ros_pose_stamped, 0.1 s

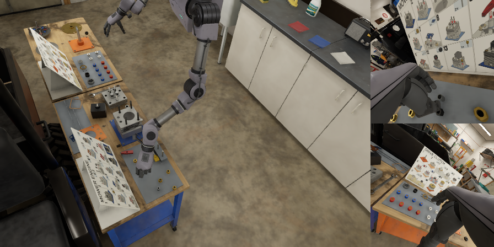R 338 -440 237, 0 0 -100, 100 0 0, 96, tips 15 -12 123, 26 105 124, 5 106 125, -16 106 122, -40 102 103. L 437 509 41, 0 0 -100, -57 -82 0, 27, tips 15 -26 124, 22 -67 125, 5 -68 125, -11 -40 66, -27 -38 60. Base. Camera 566 1137 1256, -30 -55 -78, -92 38 9
right_pose: {position: {x: 0.3377, y: -0.4396, z: 0.2366}, orientation: {x: 0.707, y: 0.707, z: 0.000, w: 0.000}}
right_gripper: {position: 0.0960}
right_thumb: {thumb_x: 0.0150, thumb_y: -0.0120, thumb_z: 0.1231}
right_index: {index_x: 0.0259, index_y: 0.1054, index_z: 0.1244}
right_middle: {middle_x: 0.0050, middle_y: 0.1062, middle_z: 0.1253}
right_ring: {ring_x: -0.0161, ring_y: 0.1062, ring_z: 0.1217}
right_little: {little_x: -0.0397, little_y: 0.1020, little_z: 0.1032}
left_pose: {position: {x: 0.4372, y: 0.5086, z: 0.0414}, orientation: {x: 0.955, y: -0.298, z: 0.002, w: 0.000}}
left_gripper: {position: 0.0270}
left_thumb: {thumb_x: 0.0146, thumb_y: -0.0258, thumb_z: 0.1241}
left_index: {index_x: 0.0223, index_y: -0.0675, index_z: 0.1252}
left_middle: {middle_x: 0.0050, middle_y: -0.0681, middle_z: 0.1248}
left_ring: {ring_x: -0.0113, ring_y: -0.0401, ring_z: 0.0661}
left_little: {little_x: -0.0271, little_y: -0.0378, little_z: 0.0597}
base: {forward: 0.0000, left: 0.0000, turn_left: 0.000}

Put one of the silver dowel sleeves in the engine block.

right_pose: {position: {x: 0.3376, y: -0.4397, z: 0.2366}, orientation: {x: 0.707, y: 0.707, z: 0.000, w: 0.000}}
left_pose: {position: {x: 0.4412, y: 0.5058, z: 0.0404}, orientation: {x: 0.966, y: -0.260, z: -0.002, w: -0.001}}
left_gripper: {position: 0.0272}
left_thumb: {thumb_x: 0.0145, thumb_y: -0.0255, thumb_z: 0.1242}
left_index: {index_x: 0.0225, index_y: -0.0667, index_z: 0.1245}
left_middle: {middle_x: 0.0050, middle_y: -0.0683, middle_z: 0.1249}
left_ring: {ring_x: -0.0113, ring_y: -0.0401, ring_z: 0.0662}
left_little: {little_x: -0.0271, little_y: -0.0370, little_z: 0.0592}
base: {forward: -0.0001, left: 0.0001, turn_left: 0.000}
